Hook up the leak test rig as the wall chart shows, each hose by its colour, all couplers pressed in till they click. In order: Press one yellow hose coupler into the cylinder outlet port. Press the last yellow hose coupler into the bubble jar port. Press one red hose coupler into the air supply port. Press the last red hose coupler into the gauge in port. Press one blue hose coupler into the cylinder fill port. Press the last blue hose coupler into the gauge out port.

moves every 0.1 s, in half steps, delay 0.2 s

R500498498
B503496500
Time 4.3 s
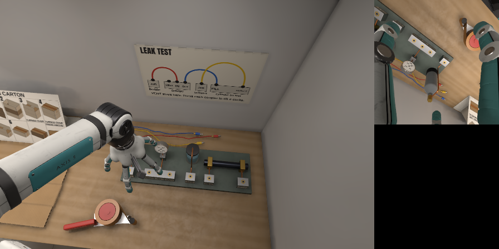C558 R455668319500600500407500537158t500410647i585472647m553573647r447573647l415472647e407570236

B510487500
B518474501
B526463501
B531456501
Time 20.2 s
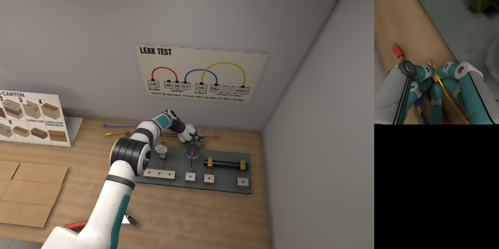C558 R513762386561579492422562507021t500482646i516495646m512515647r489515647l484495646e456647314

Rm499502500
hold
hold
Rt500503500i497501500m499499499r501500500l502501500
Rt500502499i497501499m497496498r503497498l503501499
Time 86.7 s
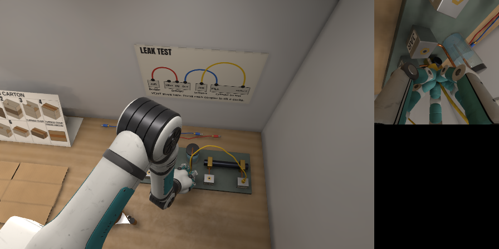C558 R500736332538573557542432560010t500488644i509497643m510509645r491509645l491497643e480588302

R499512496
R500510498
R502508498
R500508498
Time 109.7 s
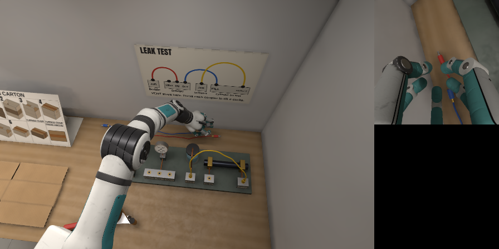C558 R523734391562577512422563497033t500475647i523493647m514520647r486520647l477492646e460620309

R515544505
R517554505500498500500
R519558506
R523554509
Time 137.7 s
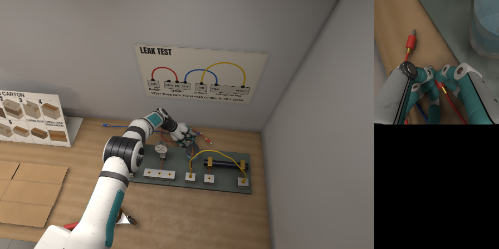C558 R504761387562578490422563506015t500487643i510497642m514510645r487509644l490496642e451647316

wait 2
R500492498
R500488498
R500484498
R500480498
R500476498
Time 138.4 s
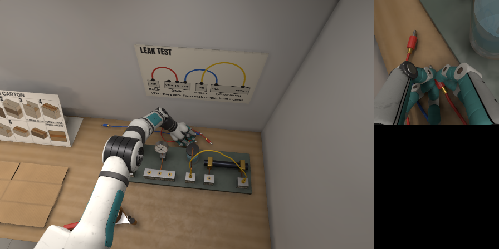C558 R504760387562578490422563506015t500487643i510497642m514510645r487509644l490496642e451645316

R500476498
R500476500
R500476500
R500482500
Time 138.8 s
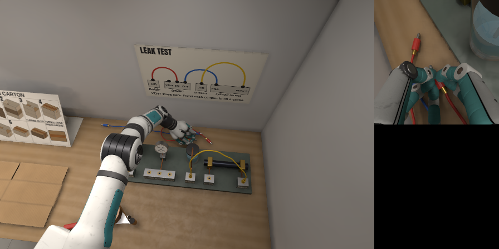C558 R504756387562578490422563506015t500487643i510497642m514510645r487509644l490496642e451641315

hold
hold
hold
hold
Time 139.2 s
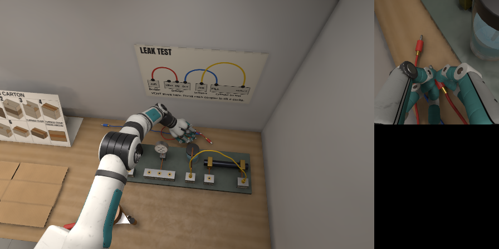C558 R503753388562578490422563506015t500487643i510497642m514510645r487509644l490496642e451640315

hold
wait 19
R503496496
R502484498502500498500
R502468500502498498500
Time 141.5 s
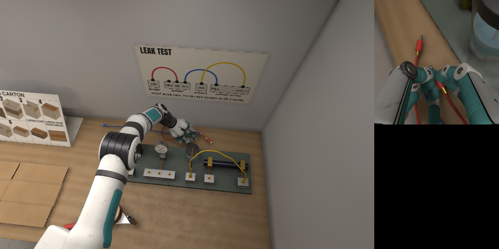C558 R503753388562578490422563506015t500487643i510497642m514510645r487509644l490496642e451640315

R502446500503496496500
R504432499501496494500
R504426499501496494500
R505426497501496496500
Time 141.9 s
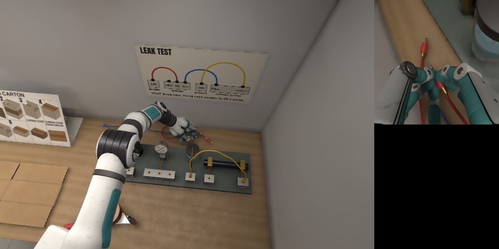C558 R504747388563577492423564506015t500487643i510497642m514510645r487509644l490496642e450634315

R505426497503498496500
R505426497503496494500
R505428497502494490500
R505428495501492486500
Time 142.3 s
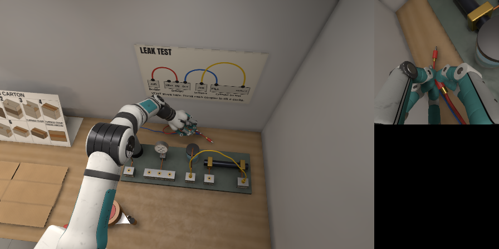C558 R505731388566575495425566504015t500487643i510497642m514510645r487509644l490496642e450621312

R505428495502490480500
R507426495502490478500
R507428495502488478500
R509428496503488476500
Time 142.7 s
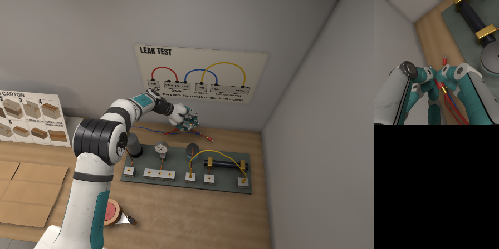C558 R506714388575566501434575500015t500487643i510497642m513510645r487509644l490496642e447608307

R509428496503488476500
R511426494503488476500
R512426492500488478500
R510428492500488478500
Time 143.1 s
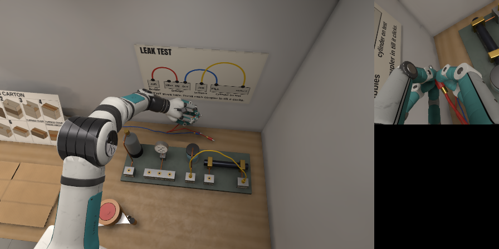C558 R508698388585552510448585496015t500487643i510497642m513510645r487509644l490496642e445600302

R511430494503488476500l502501499
R513430494505488476500
R515430495504490480500
R516432493503490482500
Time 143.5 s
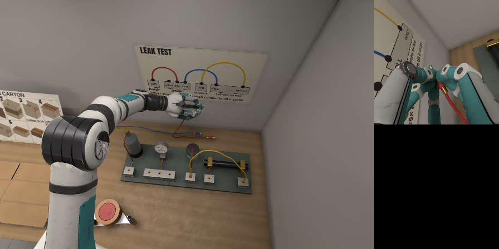C558 R510682387591537519464593493015t500487643i510497642m513510645r487509644l490496642e444593297

R517432495505490483500
R519430498507490483500
R518430500505490485500
R520430502505490485500t500500501i501499501m493499498r507500499l499500501
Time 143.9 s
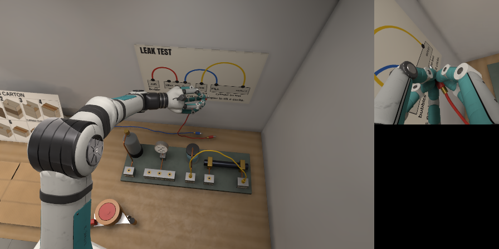C558 R514667387593523527477597494015t500487643i510497642m513510645r487509644l490496642e444586291

R522432502505492483500t500499501
R520434502505492483500t500500501i501500501m493498498r507499498
R516446501505492487500t500502499i499500500m492497497r508497497l501501499
R514460501504494491500t500503498i497501499m491495496r509495496l503501498
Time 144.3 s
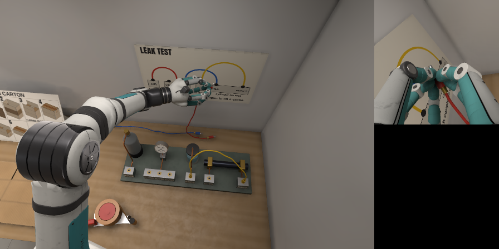C558 R517654388593513533488599496016t500487644i510497642m513511645r487510645l489496643e445583287

R508480500t500504498i495502498m490494495r510494495l505502498
R502492498t500504498m490494495l505502498
Rt500503499i497501499m491495496r509496496l503501499
Rt500501500i501500501m493498498r507499498l500501500
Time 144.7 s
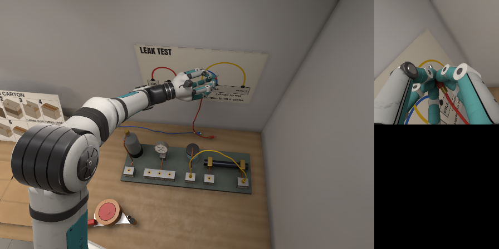C558 R520645389593505537495600498014t500488644i509497642m513510645r487509645l490497642e446581285

hold
Ri500499500m492497497r508498497
Rt500502499i498500499m491496496r509496496l502501499
Rt500503498i497501498m490495495l503501498
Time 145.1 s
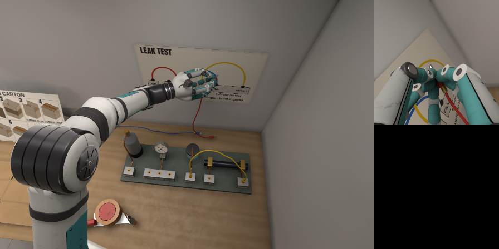C558 R520645389593505537495600498015t500487645i510497643m513511646r487510645l490497643e446581285

Rt500504498i496501498m490494495r510494495l505501498
Rt500505497i495501497m489493494r511494494l505502497
Rt500502499i498500499m491496496r509497496l502501499
Rt500501500i500500501m492497497r508498497l501500500
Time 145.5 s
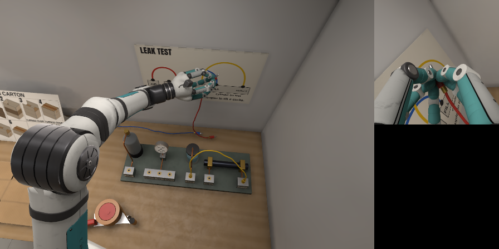C558 R520645389593505537495600498014t500488644i509497643m513510646r487509645l491497643e446581285

hold
Ri499500500
Rt500503499i498501499m491495496r509496497l503501499
Rt500504498i496501498m490494495r510495496l504502498
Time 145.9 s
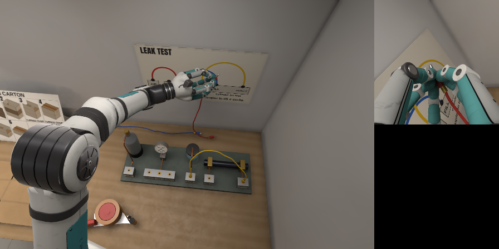C558 R520645389593505537495600498015t500487645i509497644m513510646r487509645l491497643e446581285

Rt500505497i495501497m489493494r511494494l505502497
Rt500504498i497501498m490494495r510495495l504501498
Rt500502499i499500499m491496496r509497496l501501499
Ri499500500
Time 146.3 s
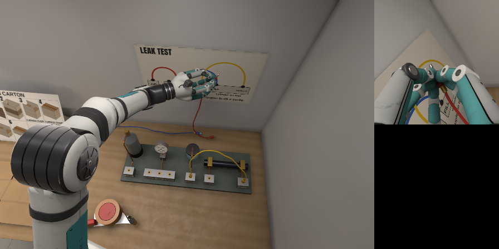C558 R520645389593505537495600498013t500488645i509497643m513510646r487509646l491497643e446581285

hold
Rt500503499l502501499
Rt500504498i497501498m490495495r510495495l503501498
Rt500503498i499500499m491496496r509497496l502501499
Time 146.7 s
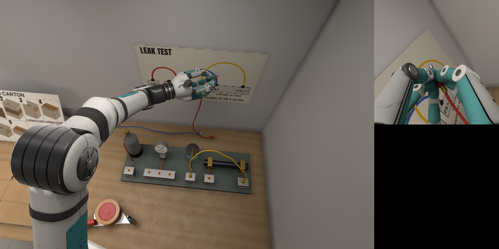C558 R520645389593505537495600498014t500488645i509497644m513510646r487509646l491497643e446581285

hold
Rt500502499
Rt500503499i498500499r509496496
Rt500504498i497501498m490495495r510495495l503501498
Rt500505498i496501498m489494495r511494495l505502498
Rt500506497i495502497m489493494r511493494l506502497
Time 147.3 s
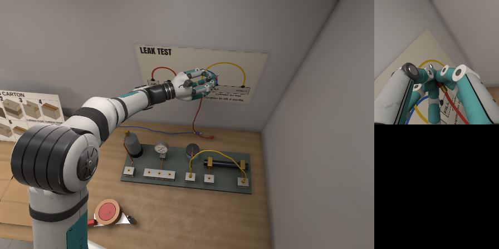C558 R520645389593505537495600498014t500488645i509497643m513510646r487509646l491497643e446581285

R501492496t500502499i499500500m491496497r509497497l502501500
R501482496t500502499i499500500m491496496l502501499
R501470496500500498500
R501460496t500504498i497500499m490495495r510495495l503501498
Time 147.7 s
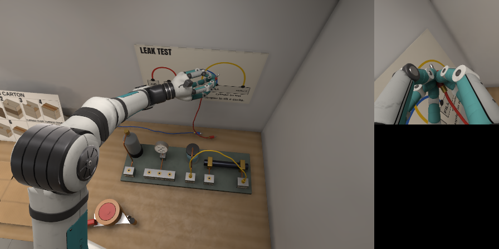C558 R520645389593505537495600498013t500489645i508498643m513510646r487509646l491497644e446581285

R503454496500500498500i496501498m489494494r510494494l504501497
R502452498502500498500t500506497i495501497m489493494r511493494l505502497
R500454498502500498500t500503499i499500499m491495496r509496496l502501499
R499454496
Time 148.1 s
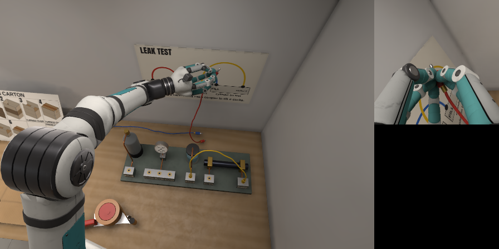C558 R520637389593504537497600498013t500488645i508498643m513510647r487509646l492497644e445578282

R499454496501500496500
R499456496t500504498i497501499m490495495r510495495l503501498
R500456498t500505497i496501498m489493494r511494494l505501497
R498456498502500498500t500504498i498500499m490495495r509496496l503501499
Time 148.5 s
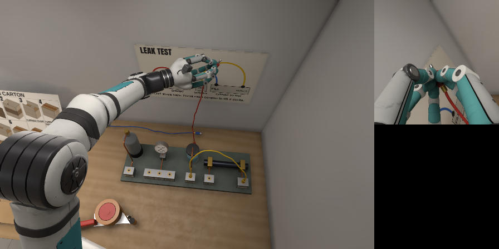C558 R519627389593502537498600499014t500488646i509498643m513510647r487509647l491497644e445576278

R498458498
R497458495500500498500
R495460495500500498500
R491460494
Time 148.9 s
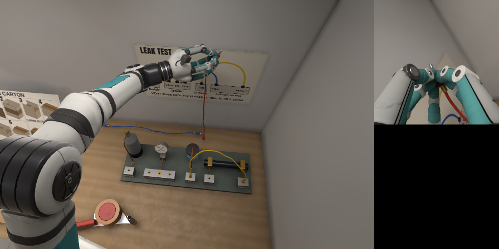C558 R519617389593500537500600500013t500488646i508498643m513510647r487510647l492498644e444573274

R485460493502500498500
R479462492
R473466491500500498500
R472466488
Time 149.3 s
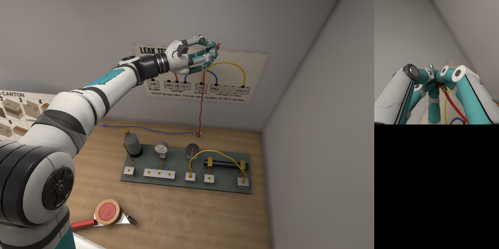C558 R516610389593499537501600500013t500488646i508498643m513510647r487510647l492498644e443572272

R470468488500500498500
R466466485
R464468487
R462468486502500498500
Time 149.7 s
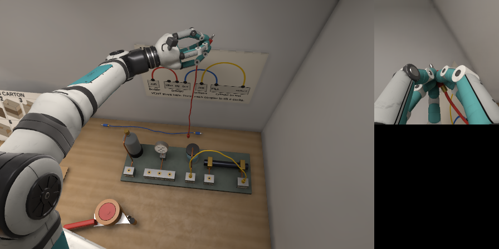C558 R510603387593498538502600501013t500488646i508498643m513510647r487510647l492498644e440569268

R464472487
R474478489
R483484491
hold
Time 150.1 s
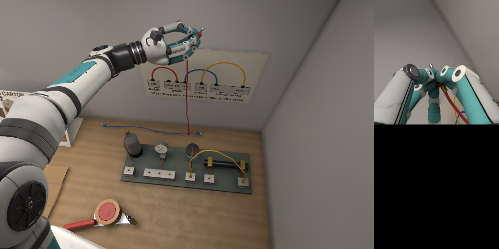C558 R502597385593496538503600502013t500488646i508498643m513510647r487510647l492498644e437567264

R501496496
hold
hold
hold
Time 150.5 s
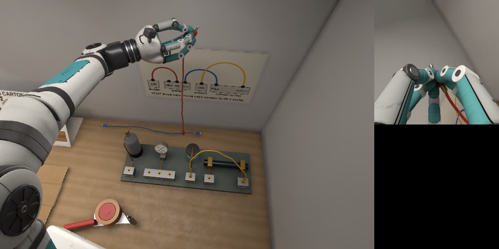C558 R499595384593497538503600502013t500488646i508498643m513510647r487510647l492498644e437567263

hold
hold
hold
hold
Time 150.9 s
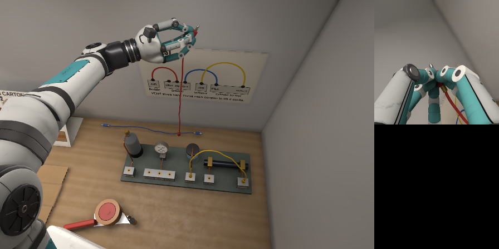C558 R499595384593496538503600502013t500488646i508498643m513510647r487510647l492498644e437567263

hold
hold
hold
hold
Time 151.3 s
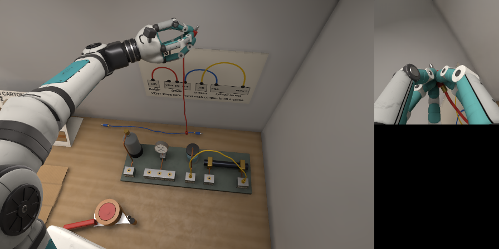C558 R499595384593496538503600502013t500488646i508498643m513510647r487510647l492498644e437567263

hold
hold
hold
hold
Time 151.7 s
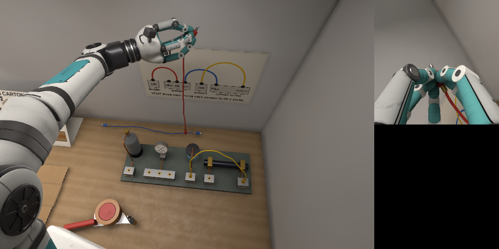C558 R499595384593496538503600502013t500488646i508498643m513510647r487510647l492498644e437567263

hold
hold
hold
hold
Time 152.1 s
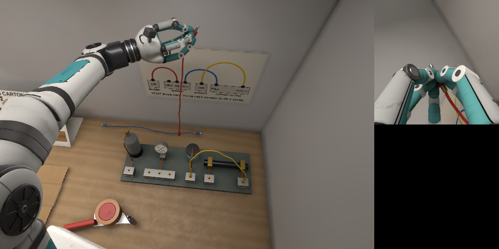C558 R499595384593496538503600502013t500488646i508498643m513510647r487510647l492498644e437567263

hold
hold
hold
hold
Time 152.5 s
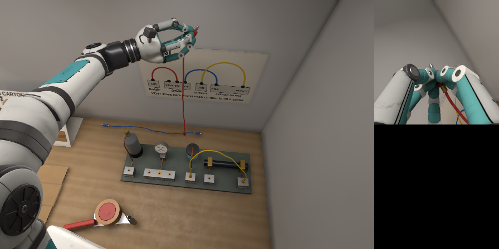C558 R499595384593496538503600502013t500488646i508498643m513510647r487510647l492498644e437567263

hold
hold
hold
hold
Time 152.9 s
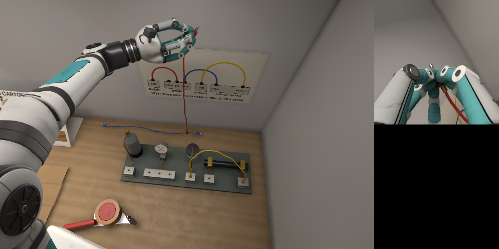C558 R499595384593496538503600502013t500488646i508498643m513510647r487510647l492498644e437567263

hold
hold
hold
hold
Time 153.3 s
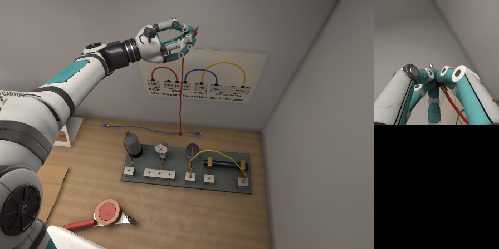C558 R499595384593496538503600502013t500488646i508498643m513510647r487510647l492498644e437567263

hold
hold
hold
hold
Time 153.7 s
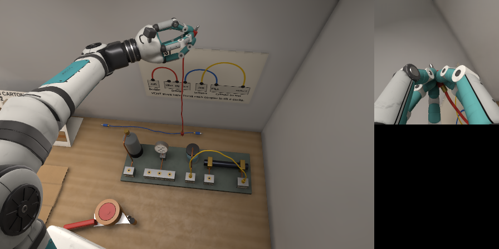C558 R499595384593496538503600502013t500488646i508498643m513510647r487510647l492498644e437567263

hold
hold
hold
hold
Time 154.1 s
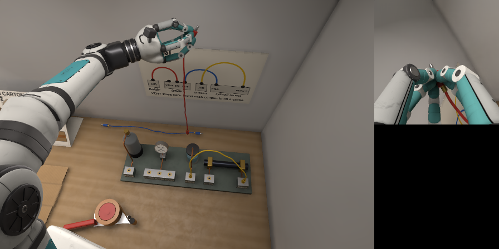C558 R499595384593496538503600502013t500488646i508498643m513510647r487510647l492498644e437567263

hold
hold
hold
hold
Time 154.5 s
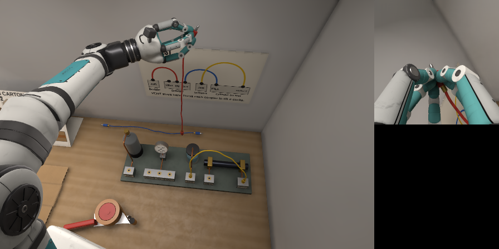C558 R499595384593496538503600502013t500488646i508498643m513510647r487510647l492498644e437567263

hold
hold
hold
hold
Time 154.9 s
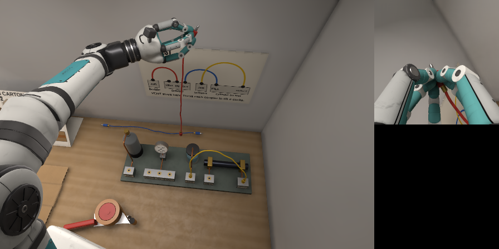C558 R499595384593496538503600502013t500488646i508498643m513510647r487510647l492498644e437567263

hold
hold
hold
hold
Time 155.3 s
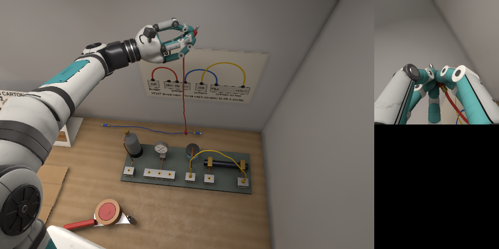C558 R499595384593496538503600502013t500488646i508498643m513510647r487510647l492498644e437567263

hold
hold
hold
hold
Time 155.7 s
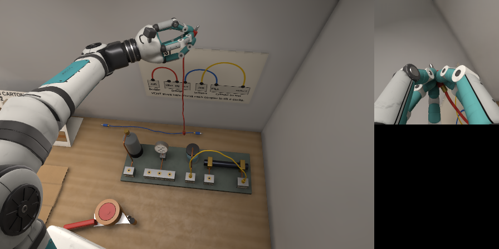C558 R499595384593496538503600502013t500488646i508498643m513510647r487510647l492498644e437567263

hold
hold
hold
R500494488
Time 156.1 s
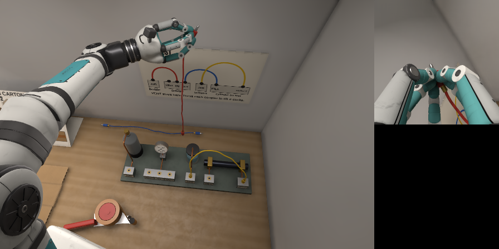C558 R499595384593496538503600502013t500488646i508498643m513510647r487510647l492498644e437567263

R498488477
R499480463
R499478455500502500500
R497480451
